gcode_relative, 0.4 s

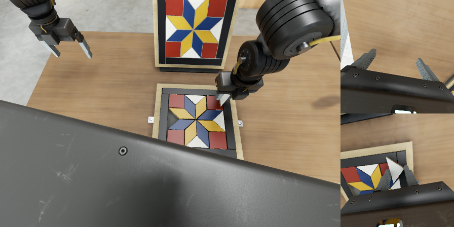R 409 -101 60, 14 5 -99, 29 -96 0, 37. L 435 462 86, 0 0 -100, 20 -98 0, 110. Base. Head 14 66. Camera 108 15 507, 39 10 -91, 24 -97 0

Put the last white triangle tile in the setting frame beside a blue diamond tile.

T1 G91 G1 X-42.6 Y47.7 Z0.2 A-0.2 B0.1 C-1.7 S33.3
